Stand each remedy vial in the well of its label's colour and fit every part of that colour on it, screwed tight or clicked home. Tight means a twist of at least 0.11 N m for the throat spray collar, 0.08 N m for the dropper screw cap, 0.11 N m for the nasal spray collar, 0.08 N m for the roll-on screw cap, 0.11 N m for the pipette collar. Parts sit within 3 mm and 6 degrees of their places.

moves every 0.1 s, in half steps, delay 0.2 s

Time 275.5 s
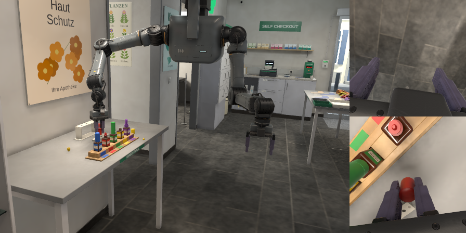C514 R395624646500600500426500432025e389505702 L599614554500600500404500529094e591565644

R540470447501434498500
R530488461500460500500
R517508478500480500500
R507518491500492500500
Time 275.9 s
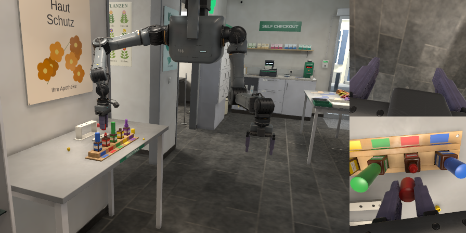C514 R404614633500600500481500402025e389504693 L599614554500600500404500529094e591565644

R502514499
hold
hold
hold
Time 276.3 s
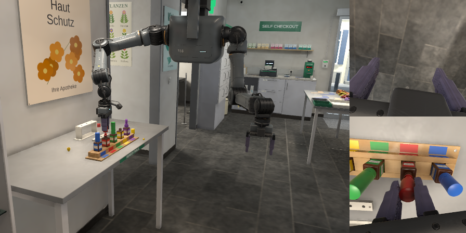C514 R407616630500600500490500400025e390505689 L599614554500600500404500529094e591565644

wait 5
R500502500
R500504500
R501506498
R501508498
R500514500
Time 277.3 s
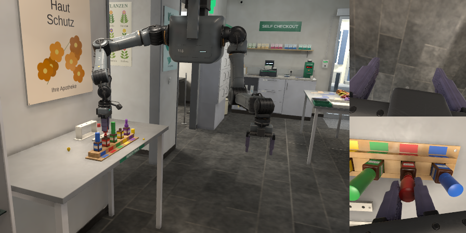C514 R406617630500600500490500401025e390506689 L599614554500600500404500529094e591565644

R499518502
R500518500
R500518500
R500516500
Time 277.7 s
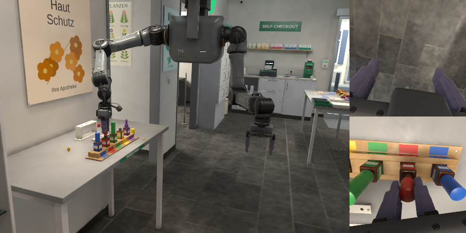C514 R406619630500600500490500401025e391507688 L599614554500600500404500529094e591565644

R500512500
R500506500
hold
hold
